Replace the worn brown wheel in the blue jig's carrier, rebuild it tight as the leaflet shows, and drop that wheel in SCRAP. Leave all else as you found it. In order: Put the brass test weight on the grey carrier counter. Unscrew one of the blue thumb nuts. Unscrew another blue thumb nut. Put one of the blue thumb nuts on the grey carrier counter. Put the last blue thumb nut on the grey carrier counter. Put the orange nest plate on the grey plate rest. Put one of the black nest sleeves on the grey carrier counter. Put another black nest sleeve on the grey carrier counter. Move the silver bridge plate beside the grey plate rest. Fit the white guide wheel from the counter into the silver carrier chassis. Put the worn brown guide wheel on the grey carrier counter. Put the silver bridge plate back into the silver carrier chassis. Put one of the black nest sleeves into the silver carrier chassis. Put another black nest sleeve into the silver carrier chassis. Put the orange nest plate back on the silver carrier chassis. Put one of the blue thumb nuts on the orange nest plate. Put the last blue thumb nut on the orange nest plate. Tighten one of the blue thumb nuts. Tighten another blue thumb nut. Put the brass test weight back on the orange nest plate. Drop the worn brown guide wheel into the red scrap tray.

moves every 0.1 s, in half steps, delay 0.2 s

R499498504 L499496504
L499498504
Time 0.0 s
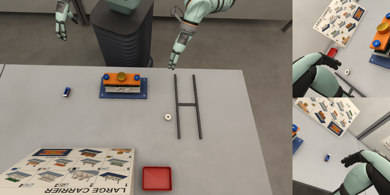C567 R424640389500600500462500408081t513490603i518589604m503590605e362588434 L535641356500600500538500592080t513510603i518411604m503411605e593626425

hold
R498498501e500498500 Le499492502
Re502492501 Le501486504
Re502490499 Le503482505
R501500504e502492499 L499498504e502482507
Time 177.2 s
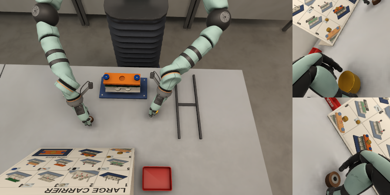C567 R441691305500600500533500406026t513513604i513565605m505537562e407622391 L516689316500600500543500590036t513495604i513428605m505464562e576620386

Ri500501500
L501496502
hold
hold
Rt500505500i500495500 Lt500496500i500506500
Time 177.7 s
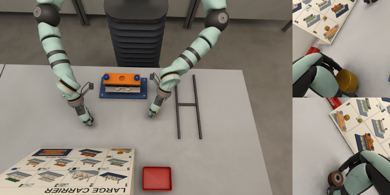C567 R441693305500600500533500406024t513514604i513565605m505537562e408623391 L516691316500600500543500590036t513495604i512427605m505464562e575621386

hold
Ri500495500 Lt500496500i500506500
Rt500504500i500495500 Lt500496500i500505500
Rt500503500i500495500 Lt500496500i500505500
Rt500503500i500495500 Lt500496500i500505500
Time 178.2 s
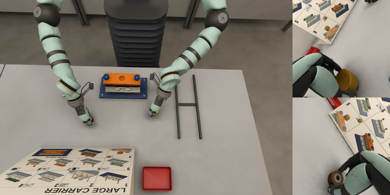C567 R441693305500600500533500406018t513518604i513560605m505537562e408623391 L516691316500600500543500590030t513491604i512432605m505464562e575621386

Rt500501500i500498500 Lt500496500i500505500
Rt500506499i501494499m500500499 Lt500499500i500501500
Rt500510498i501491497m500500497 Lt500495500i501505500
Ri501490497 Lt500491499i501509499m500500498
Rt501512497i501489497m500500497 Lt500489499i501511498m501500497
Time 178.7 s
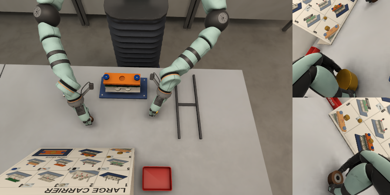C567 R441693305500600500533500406015t513519604i513557606m505537562e408623391 L516691316500600500543500590025t513488604i512436605m505464562e575621386

Rm500500497
R501486502 L501484502t501488498i501512497m500500497
R501468502t501511498m500500497 L501462502i501512498m500500497
R499454504 L499434502
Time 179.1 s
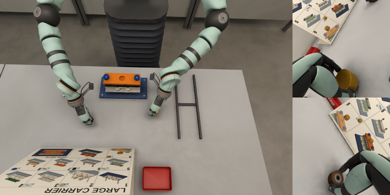C567 R441693305500600500533500406014t513520604i513557605m505537558e408623391 L516690316500600500543500590023t513487605i513438605m506464559e575621386

R496448507500502500500 L497406505
R483448518m500500498 L488390513m500500497
R462448535500504500500e440476523 L473382524
R443446551498510499500 L454392540
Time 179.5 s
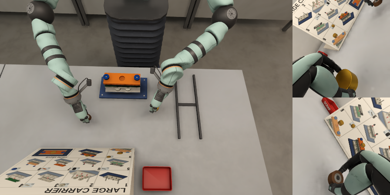C567 R440683305500600500532500405014t513520604i513557605m506537556e403620392 L516675316500600500543500590023t513487604i512438605m505464556e580616385

R427444564496520501500m500501498 L431412556
R418446569493532502500 L415442571m500499499e465484476
R415448573491542504500 L407470579501502498500
R417450573491548504500 L404490582
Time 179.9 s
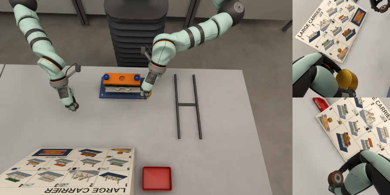C567 R426672317498600497520497402014t513520604i512557605m506537553e386615402 L504655326500600500543501590023t513487604i512438605m505464554e582608382

R417450571491546504500 L409504579
R419454570493540504500 L427516565
R424458567495536505500 L450530547
R438464554495528505500 L474538526
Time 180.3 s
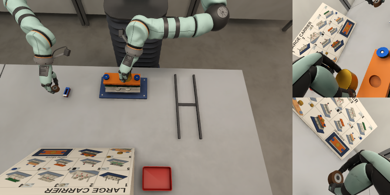C567 R407661332494599490487489401015t513520604i512557605m506538553e372611419 L483654343501600500544500590024t513487604i512438605m505463553e569610379

R459474539497520503500 L493538511
R475484524499512502500 L501528502
R491492510 L504510501
hold
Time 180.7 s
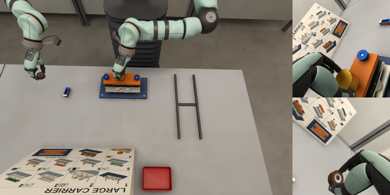C567 R395655343489599488469485406015t513520604i512557605m506538553e365604430 L478663347501600500544500590024t513487604i512438605m505463553e563616380

R501496502
hold
L501496504
L501502502
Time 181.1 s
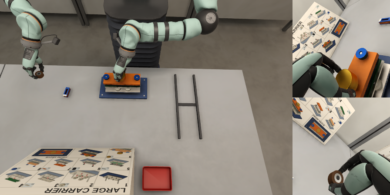C567 R394654343489599488468485406015t513520604i512557605m506538553e364603431 L478664347500600500544500590024t513487604i512438605m505463553e563617381

L504506501
L504506501
L501504502
hold
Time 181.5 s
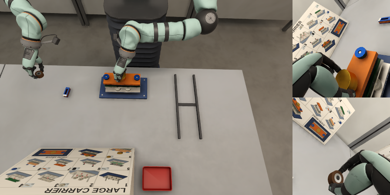C567 R394654343489599488468485406015t513520604i512557605m506538553e364603431 L478666347500600500544500590024t513487604i512438605m505463553e563618381

L501498502
hold
hold
hold
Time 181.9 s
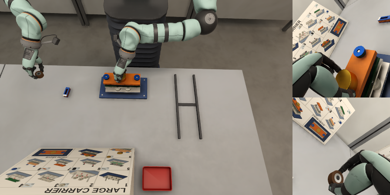C567 R394654343489599488468486406015t513520604i512557605m506538553e364603431 L478667347501600500544500590024t513487604i512438605m505463553e562618382

hold
L503494503
hold
hold
Rt500511497 L501498502t500491499i502509498
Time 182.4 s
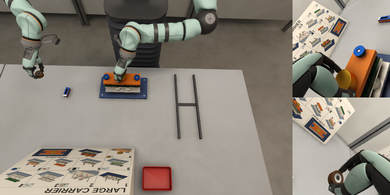C567 R394654343489599488468485406015t513520604i512557605m506538553e364603431 L479667347500600500544500590024t513487604i512438605m505463553e563618382

Lt500497500i501503500
L503496503t500501500i500499500
Lt500501500i499499500
Lt500502500i499498500
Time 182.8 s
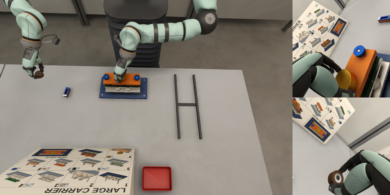C567 R394654343489599488468485406015t513520604i512557605m506538553e364603431 L479667347500600500544500590024t513487604i513438605m505463553e563618382

Lt500503500i500498500
Lt500505500i500493500m500500501
Lt500510500i500489500m500501505
Lt500507500m500500505
Lt500504500m500500505
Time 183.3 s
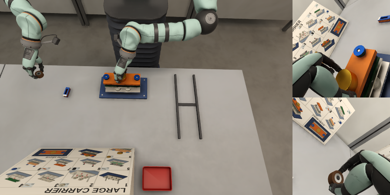C567 R394654343489599488468485406015t513520604i512557605m506538553e364603431 L479667347500600500544500590032t513492605i512432606m505463554e563618382

Lm500500505
Li501500500
L501494502
L501478502m500500501
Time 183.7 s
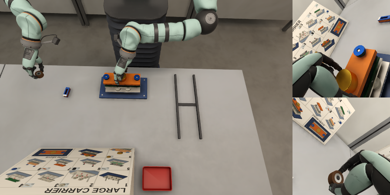C567 R394654343489599488468485406015t513520604i512557605m506538553e364603431 L479667347500600500544500590041t513497605i512424606m505463560e563618382

L504460501
L512456503e511476489
L523460508e523476492
L550466513500502500500
